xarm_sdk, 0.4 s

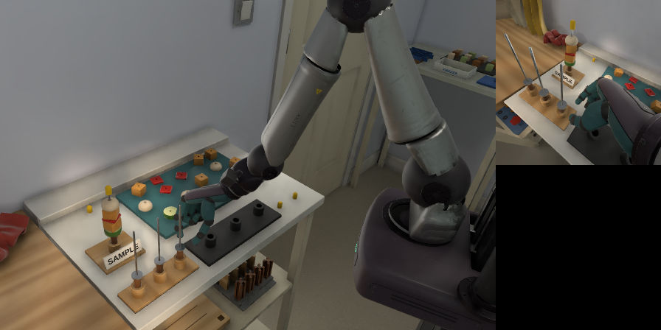R 498 144 68, 3 46 -89, 100 -5 0, 13, tips 15 27 124, 15 66 125, 6 44 74, -10 40 66, -21 39 60. Camera 158 738 710, 29 -78 -55, -91 -40 9
arm.set_servo_cartesian([498.3, 144.5, 68.0, 179.8, -27.3, 87.1])
arm.set_gripper_position(111)
arm.move_thumb(15.0, 27.3, 124.4)
arm.move_index(15.1, 66.1, 125.5)
arm.move_middle(6.3, 43.6, 74.1)
arm.move_ring(-9.7, 40.1, 66.4)
arm.move_little(-21.2, 39.2, 59.7)

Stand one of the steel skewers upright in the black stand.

arm.set_servo_cartesian([499.1, 150.2, 65.1, 179.7, -28.1, 87.2])
arm.set_gripper_position(110)
arm.move_thumb(15.3, 27.6, 124.3)
arm.move_index(14.8, 66.3, 125.3)
arm.move_middle(5.7, 43.6, 74.3)
arm.move_ring(-9.8, 40.4, 66.3)
arm.move_little(-20.6, 39.2, 59.7)
